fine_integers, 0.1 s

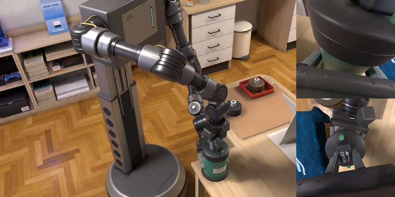R 569 -72 910, 0 0 -100, 26 97 0, 32. L 572 -74 790, 72 -59 -37, -63 -77 0, 103. Base. Camera 1030 -922 1951, -55 56 -62, 76 64 -10
56892,-7161,91016,4090,31120,-19,3165,57231,-7375,79019,21927,-7824,14848,10263,0,0,0

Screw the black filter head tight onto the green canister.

56857,-7077,90797,4091,31116,-20,1992,57167,-7371,79050,21951,-7848,14839,8951,1,1,0
